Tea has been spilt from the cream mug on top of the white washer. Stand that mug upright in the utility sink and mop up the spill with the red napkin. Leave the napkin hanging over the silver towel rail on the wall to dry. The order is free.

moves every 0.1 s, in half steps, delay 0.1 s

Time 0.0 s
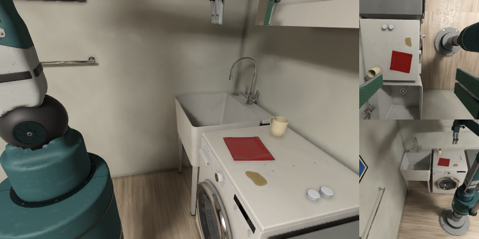C528 R551502417500600500403500477164e408407345

hold
R502506502
R507516505502502500495
R515536515504506500500
R524558522506510499495
R533574527508512499500
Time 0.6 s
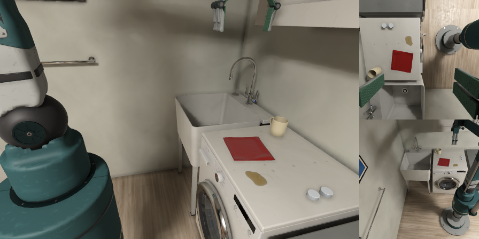C528 R554508419500600502402501481155e410407346

R537582531510512499495
R539586532510512499500
R537586533510514497495
R535586533510514497500
R537586533510514497495
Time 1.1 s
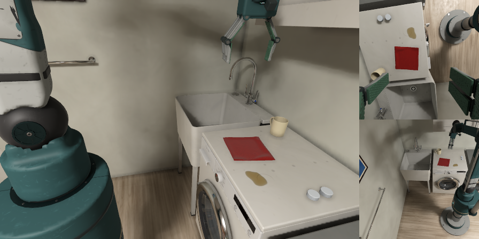C528 R564532428502599510400502494143e424407353

R539586532512514499500
R537586533512514499496
R541586534510514497500
R541584534510512497495
R543582534510512497500
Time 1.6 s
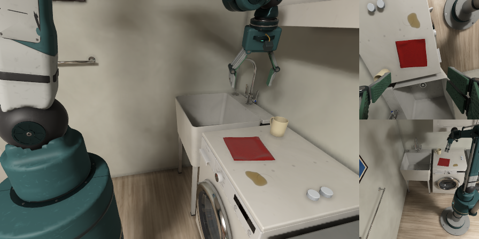C528 R575557437505598519400503508130e442410362

R548580536510512499497
R552576537510512499500
R556574537508514497497
R558572539508512497500
R562568540508512497500
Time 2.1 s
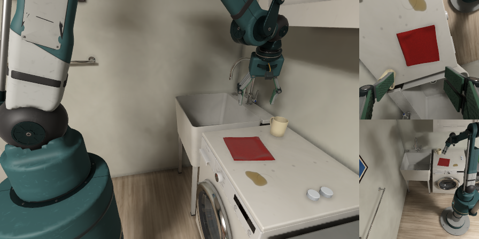C528 R589580447508596526402503520123e464417372

R566564540508512499500
R567560544508510497496
R573558543508510497500
R573552543508510497500
R578548543508510497500
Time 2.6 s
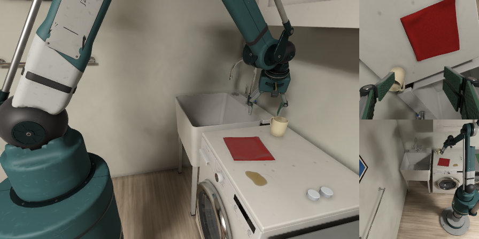C528 R608598459512594532405502531119e486429382

R578546543508510497500
R582542542506510497500
R585538544506508497500
R580532542506508497500
R574528537506508495500
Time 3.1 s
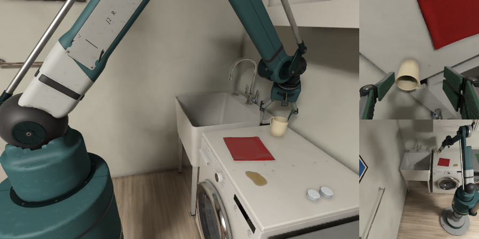C528 R631610471515592536408500539119e505445391

R557520531506506495500
R538512520
R519502508
R506500503
hold
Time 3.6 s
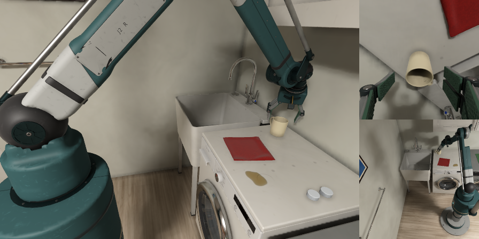C528 R642614477517591538409499542119e514455395

hold
hold
R500508504
R503520510
R508536517
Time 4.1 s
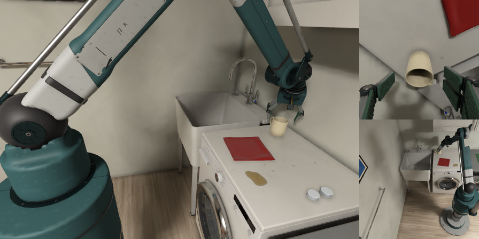C528 R643616478518591538409500542119e514455395

R510546521
R510550523
R510548521500500500460
R508538517500502500460
R505526512500502500460
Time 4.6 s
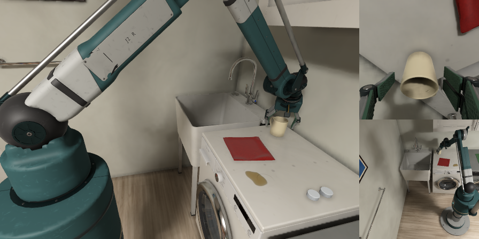C528 R645629484518591538409500542119e520464400

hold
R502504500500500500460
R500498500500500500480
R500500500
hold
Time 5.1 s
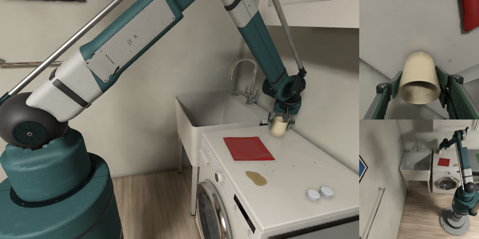C528 R646631485518591538410500543079e522467401

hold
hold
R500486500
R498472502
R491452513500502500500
